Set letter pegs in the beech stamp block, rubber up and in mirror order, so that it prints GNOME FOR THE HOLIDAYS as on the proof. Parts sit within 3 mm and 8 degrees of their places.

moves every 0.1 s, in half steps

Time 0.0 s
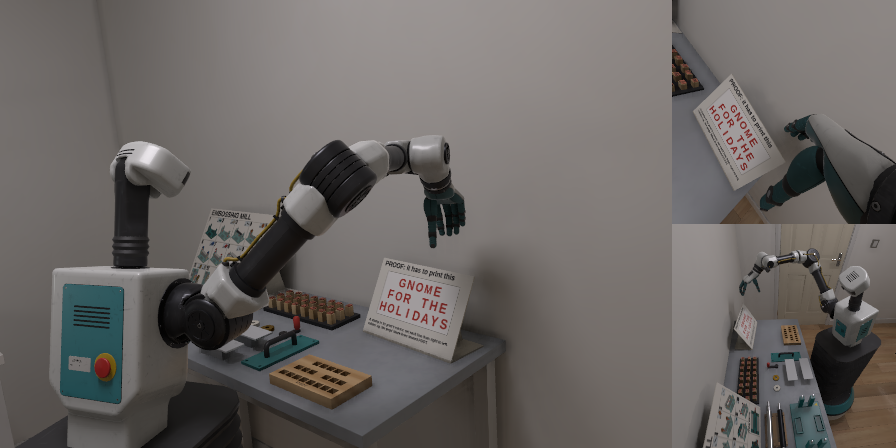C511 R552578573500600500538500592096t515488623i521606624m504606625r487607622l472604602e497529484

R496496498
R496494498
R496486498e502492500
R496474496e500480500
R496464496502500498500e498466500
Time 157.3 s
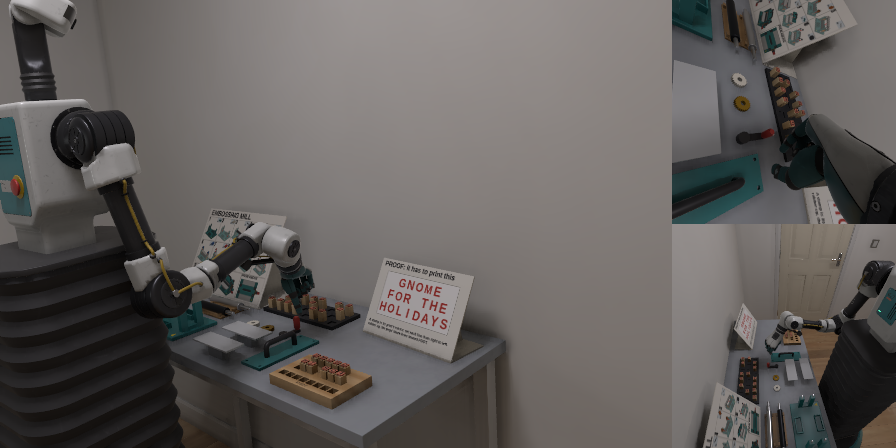C511 R465627618518598502489500599010t515529625i515564626m506543575r490541566l479539560e404587541

R482504639500434500500
R482506635500436502500
R482508621502440500500
R485510608502446500500
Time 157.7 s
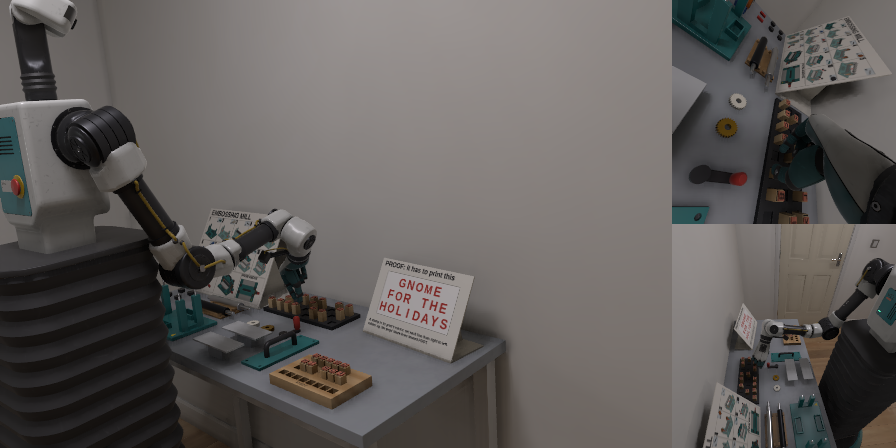C511 R462629645515599509449500586010t515529625i515564626m506543575r490541566l479539560e411580569

R485514588502456500500
R488516566500468500500
R491518538500480500500
R493516518
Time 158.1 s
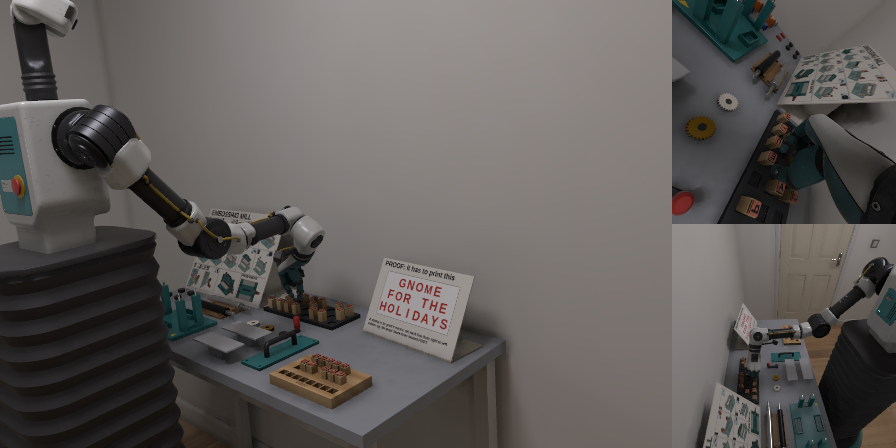C511 R460633659512599512429500571010t515529625i515564626m506543575r490541566l479539560e418568585

R496510504
hold
R498500498500500498500
hold
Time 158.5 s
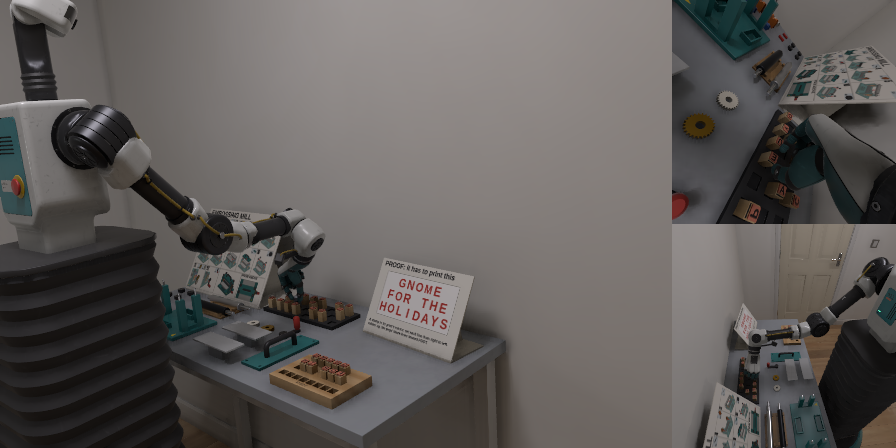C511 R460634659512598512429500570010t515529625i515564626m506543575r490541566l479539560e418567586

hold
hold
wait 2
R496496498
R496494496
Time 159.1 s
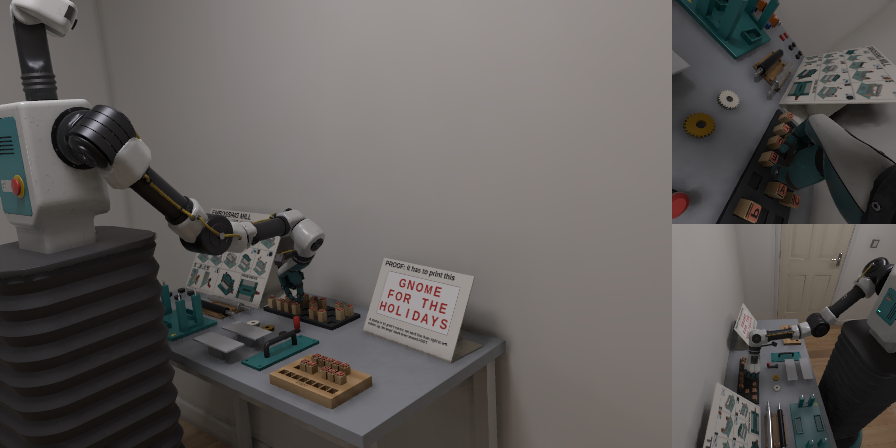C511 R460634659512598512429500570010t515529625i515564626m506543575r490541566l479539560e418567586

hold
hold
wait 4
R496506502
R496514502
